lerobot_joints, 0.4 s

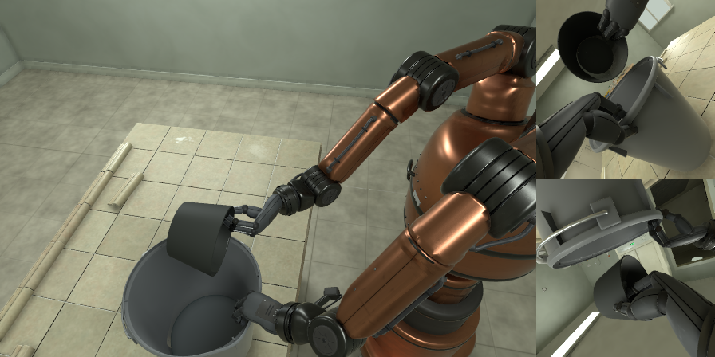R joints -46 92 -17 54 4 -46 -104, 626 332 365, 98 8 20, -5 99 -16, 0, tips 13 34 105, 17 43 105, 2 42 104, -10 43 103. L joints 41 49 -8 82 88 43 -139, 545 470 247, 36 -10 -93, -89 25 -37, 0, tips 13 -32 104, 18 -42 105, 4 -44 105, -11 -44 102. Torso joints 428. Camera 429 751 947, 16 -67 -73, -98 -20 -3
{"right_j1.pos": -45.7, "right_j2.pos": 92.0, "right_j3.pos": -17.3, "right_j4.pos": 54.4, "right_j5.pos": 3.8, "right_j6.pos": -45.7, "right_j7.pos": -103.8, "right_grip.pos": 0, "right_thumb_x.pos": 12.6, "right_thumb_y.pos": 33.6, "right_thumb_z.pos": 104.6, "right_index_x.pos": 16.7, "right_index_y.pos": 43.4, "right_index_z.pos": 105.1, "right_middle_x.pos": 2.3, "right_middle_y.pos": 42.2, "right_middle_z.pos": 103.6, "right_ring_x.pos": -10.3, "right_ring_y.pos": 43.2, "right_ring_z.pos": 102.8, "left_j1.pos": 41.5, "left_j2.pos": 49.5, "left_j3.pos": -7.7, "left_j4.pos": 81.9, "left_j5.pos": 87.9, "left_j6.pos": 42.9, "left_j7.pos": -138.9, "left_grip.pos": 0, "left_thumb_x.pos": 12.8, "left_thumb_y.pos": -31.8, "left_thumb_z.pos": 104.1, "left_index_x.pos": 17.5, "left_index_y.pos": -42.4, "left_index_z.pos": 104.8, "left_middle_x.pos": 4.2, "left_middle_y.pos": -43.7, "left_middle_z.pos": 104.5, "left_ring_x.pos": -11.2, "left_ring_y.pos": -44.1, "left_ring_z.pos": 101.8, "t1.pos": 428.2}

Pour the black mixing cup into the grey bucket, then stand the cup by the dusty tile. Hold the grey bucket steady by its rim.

{"right_j1.pos": -48.0, "right_j2.pos": 84.1, "right_j3.pos": -14.3, "right_j4.pos": 64.1, "right_j5.pos": 22.1, "right_j6.pos": -40.2, "right_j7.pos": -108.7, "right_grip.pos": 0, "right_thumb_x.pos": 13.7, "right_thumb_y.pos": 63.5, "right_thumb_z.pos": 87.9, "right_index_x.pos": 16.4, "right_index_y.pos": 27.1, "right_index_z.pos": 97.0, "right_middle_x.pos": 4.7, "right_middle_y.pos": 30.6, "right_middle_z.pos": 96.1, "right_ring_x.pos": -10.2, "right_ring_y.pos": 41.9, "right_ring_z.pos": 102.4, "left_j1.pos": 41.5, "left_j2.pos": 49.3, "left_j3.pos": -7.5, "left_j4.pos": 82.2, "left_j5.pos": 88.4, "left_j6.pos": 42.7, "left_j7.pos": -139.2, "left_grip.pos": 0, "left_thumb_x.pos": 15.8, "left_thumb_y.pos": -58.8, "left_thumb_z.pos": 90.1, "left_index_x.pos": 16.2, "left_index_y.pos": -28.1, "left_index_z.pos": 97.7, "left_middle_x.pos": 4.2, "left_middle_y.pos": -37.7, "left_middle_z.pos": 101.4, "left_ring_x.pos": -8.4, "left_ring_y.pos": -34.1, "left_ring_z.pos": 95.8, "t1.pos": 428.2}
